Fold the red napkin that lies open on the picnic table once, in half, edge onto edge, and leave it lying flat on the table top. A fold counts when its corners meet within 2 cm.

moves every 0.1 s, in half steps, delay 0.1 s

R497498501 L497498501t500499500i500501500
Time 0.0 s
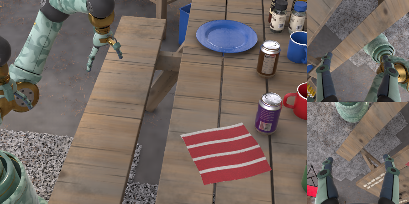C540 R426680448500600500580500560083t500451596i500549597e368663441 L474684505500600500420500440083t500550596i500451597e436667548

L500498500498494496500t500496501i500507502
L506496499496488492500t500484504i500525504e511508502
L512496496494480487500t500494502i500509503e518514505
L517500492493472486500t500484502i500523501e518514505
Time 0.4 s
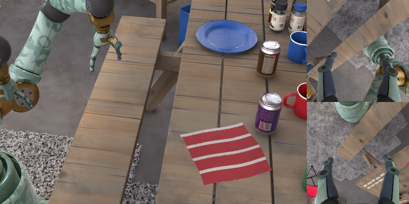C540 R426680448500600500580500560083t500450596i500549597e369663441 L476683505505600498426502433062t500539599i500466600e437668549

L521506490491468482500t500507497i500488496e512510503
L527512489491468482500t500508497i500487496e505504503
L530520487492468480500e504502501
L535528483492468480500e518512502
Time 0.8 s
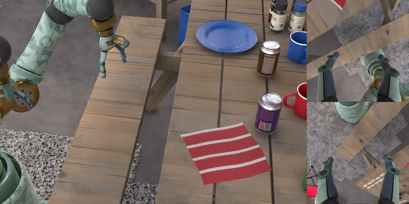C540 R426680448500600500580500560083t500450596i500549597e369663441 L482686502519598494444506417077t500545597i500457598e439670551

L542538480489468481500e526518500
R497500501 L548548479489468481500e524514497
L554558476491468482500
L564566473491468482500
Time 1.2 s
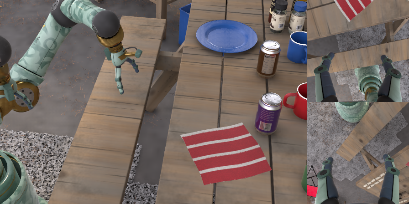C540 R426680448500600500580500560083t500450596i500549597e368663441 L493696497534594493466506406082t500546596i500454597e443673550

L571570473492472483500
L574572472493476486500
L577570474494478487500
L579568475493482488500
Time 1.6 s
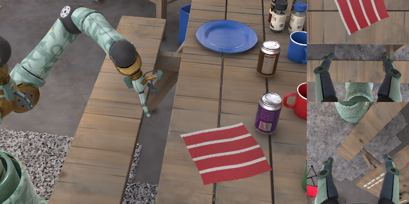C540 R426680448500600500580500560083t500450596i500549597e368663441 L510712491545589496486503401082t500547596i500454597e451675543

L581562475495486489500
L586558475496488492500
L588552479497490493500
L589544482499494494500
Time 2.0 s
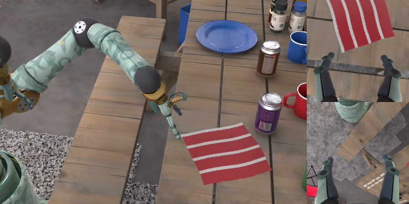C540 R426680448500600500580500560083t500450596i500549597e368663441 L529725486550587498495501400082t500546596i500454597e461681531

L579532485
L565522488498498499500
L540512493
L514504497
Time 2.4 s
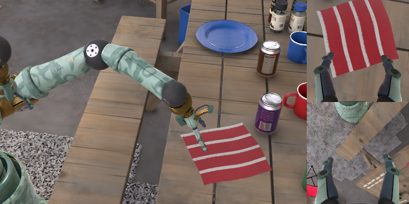C540 R426680448500600500580500560083t500450596i500549597e368663441 L543731483551586499497500400082t500546596i500454597e467687521

L500498500
hold
hold
L501504503
L509516508
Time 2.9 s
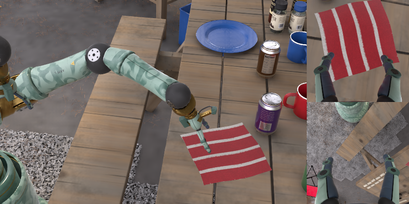C540 R426680448500600500580500560083t500450596i500549597e368663441 L544731483551586498497500400082t500546596i500454597e469690518

L513528513501498498500
L511538512
L506540509500498500500
L503534507
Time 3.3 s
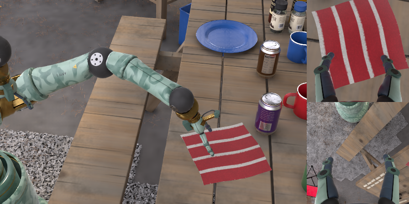C540 R426680448500600500580500560083t500450596i500549597e368663441 L547738485552586499498500400082t500546596i500454597e470694518

L501524503
L497516501
L496508499
L494502501
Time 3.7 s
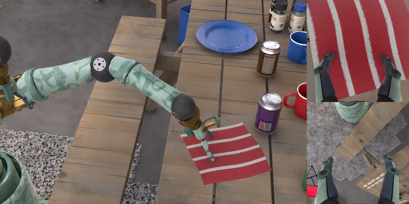C540 R426680448500600500580500560083t500450596i500549597e368663441 L548743486551586499498500400082t500546596i500454597e471696517

hold
hold
L490502508500506500500
L480504516500512500500
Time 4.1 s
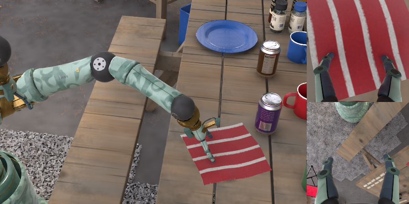C540 R426680448500600500580500560083t500450596i500549597e368663441 L547743486552586498497500400083t500547596i500454597e471695519

L470504523502518501500
L465504527502522501500
L461502534500528500500
L457502536500530500500e483504573
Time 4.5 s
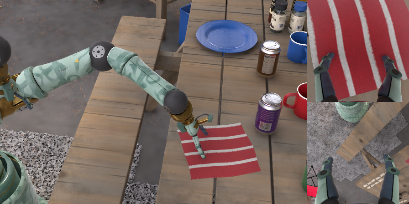C540 R426680448500600500580500560083t500450596i500549597e368663441 L541743491551585490481500402083t500548596i500454597e468694532

L455502535502532501500t500497501
L453502534502532501500i500500501
L457502532500530500500
L461502529500526500500
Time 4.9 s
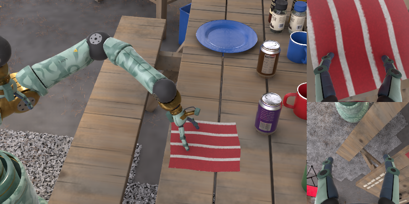C540 R426680448500600500580500560083t500450596i500549597e369663441 L533743498548585479460500409083t500547596i500453597e464698547

L467504524502522501500t500498501
L475504517502516501500
L483504511502510501500
Lt500498501i500502500
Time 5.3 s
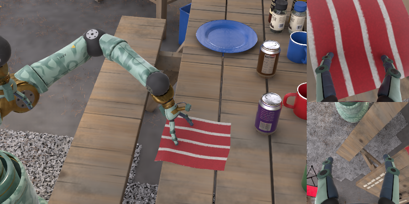C540 R426680448500600500580500560083t500450596i500549597e369663441 L528743501545585473449500414083t500547596i500453597e461699553

hold
hold
hold
L495504504502496501500
L497504505502492501500i500502501
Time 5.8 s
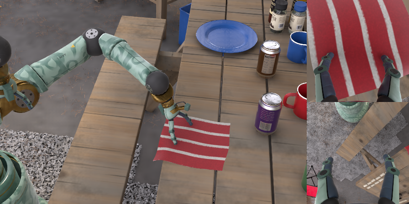C540 R426680448500600500580500560083t500450596i500549597e369663441 L528743501545585473449500414083t500547596i500453597e461699553

L497504508502490501500
L497502508502490501500
L498498506
L496488502501498498500t500497501
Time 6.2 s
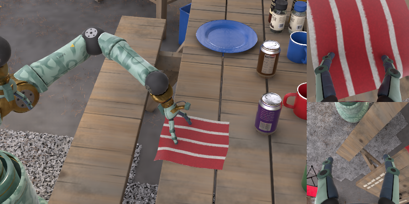C540 R426680448500600500580500560083t500450596i500549597e369663441 L528743502546586476455500411082t500547596i500455597e460698553

L493474500506504494500
L486460496514510490500t500500499i500499500
L476456486524522482500t500501499i500499499
L464458478533530476500t500502499
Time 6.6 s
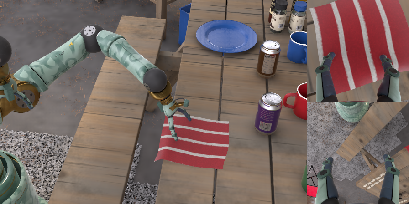C540 R426680448500600500580500560083t500450596i500549597e368663441 L527738502549585480450509414079t500545597i500455597e458693553

L456468473538534472500
L449478468538534472500
L447488467536534471500
L449498468536534471500
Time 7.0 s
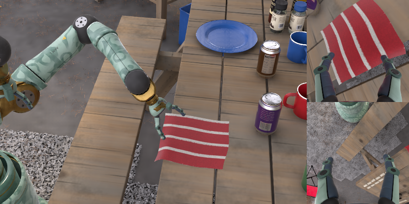C540 R426680448500600500580500560083t500450596i500549597e368663441 L518732495562578489436541435081t500546596i500454597e454683550

L451508470538534472500
L457514471538534472500
L464522474538534472500e508484467
L471526478538534472500
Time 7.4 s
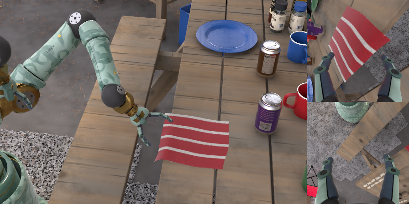C540 R426680448500600500580500560083t500450596i500549597e369663441 L510733490573567491435566463081t500546596i500454597e453679546

L481528482538534472500
L493530486535534473500
L505530489525524481500
L516528491515514488500
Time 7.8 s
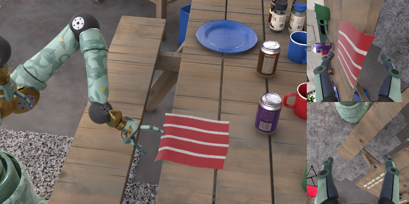C540 R426680448500600500580500560083t500450596i500549597e369663441 L506740485584553487447585502081t500547596i500454596e458680539

L521520494
L518512498
L510504499e508504488
hold
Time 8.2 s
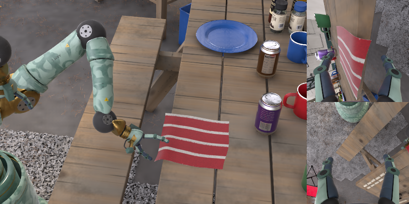C540 R426680448500600500580500560083t500450596i500549597e368663441 L510744484585550486450586508081t500547596i500454596e461683537

L497498501501500498500
hold
hold
hold
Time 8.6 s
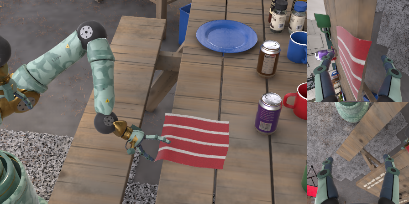C540 R426680448500600500580500560083t500450596i500549597e368663441 L511745484586550487451587508081t500547596i500454596e461683537

hold
L497494501
hold
L496496502
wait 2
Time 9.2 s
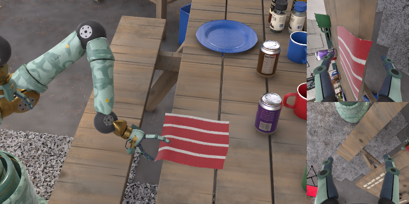C540 R426680448500600500580500560083t500450596i500549597e368663441 L510744484586550487451587508081t500547596i500454596e461682537

hold
L503498499500506500500
L506500499500510500500
L504500501
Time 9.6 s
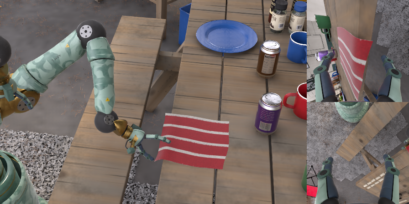C540 R426680448500600500580500560083t500450596i500549597e368663441 L511744484585550484451587510081t500547596i500454596e460683538

hold
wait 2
Lt500490500i500513500
Lt500477502i500526500
Lt500463500i500537500
